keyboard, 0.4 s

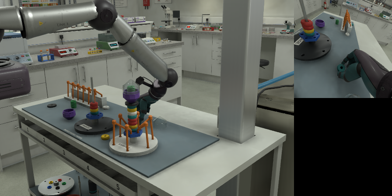R -56 462 1218, -30 94 -16, -48 0 88, 15, tips 15 27 125, 15 70 126, 6 43 74, -10 40 66, -22 39 59. Base. Camera 486, -1 29 96, 100 3 0

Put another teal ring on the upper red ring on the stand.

> a1 r12 x15 thumb 0 5 -2 index 1 -4 -1 middle 0 0 -5 ring 0 0 -5 little 1 1 -5
